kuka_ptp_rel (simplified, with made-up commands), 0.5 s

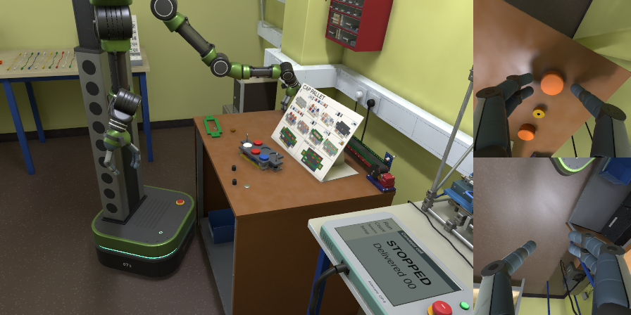R joints 56 -18 141 -30 -100 -120, 207 -466 117, 16 0 -99, 55 83 9, 50, tips 0 -34 146, 12 33 146, -12 33 146. L joints 20 38 54 -21 -59 -144, 687 478 29, -2 -3 -100, 64 77 -3, 58, tips 0 38 146, 12 -37 146, -12 -37 146. Torso joints 559. Base. Camera 835 -1460 826, -19 84 -50, 97 24 4

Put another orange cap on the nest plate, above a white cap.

L: PTP_REL {A1 -0.07, A2 -0.10, A3 -0.01, A4 -0.07, A5 0.08, A6 0.12}
L: GRIP(58.2)
